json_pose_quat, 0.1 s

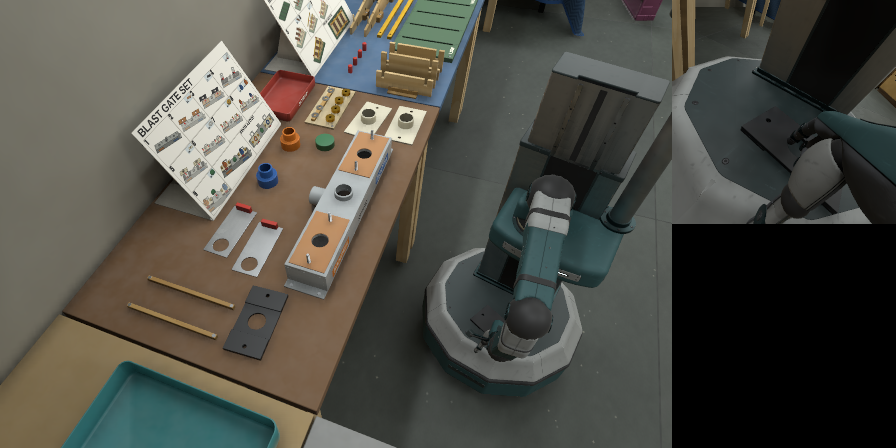R 184 2 270, -2 -26 -97, -100 9 0, 71, tips 15 -12 123, 15 106 123, 6 44 74. Base. Camera 1034 59 1801, -50 -39 -78, -57 82 -4
{"arm": {"position": [0.184, 0.002, 0.270], "rotation": [0.095, 0.669, -0.732, 0.089], "gripper": 0.071, "thumb": [0.015, -0.012, 0.123], "index": [0.015, 0.106, 0.123], "middle": [0.006, 0.044, 0.074]}, "base": [0.000, 0.000, 0.000]}

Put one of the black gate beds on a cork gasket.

{"arm": {"position": [0.184, -0.006, 0.270], "rotation": [0.098, 0.646, -0.752, 0.086], "gripper": 0.072}}
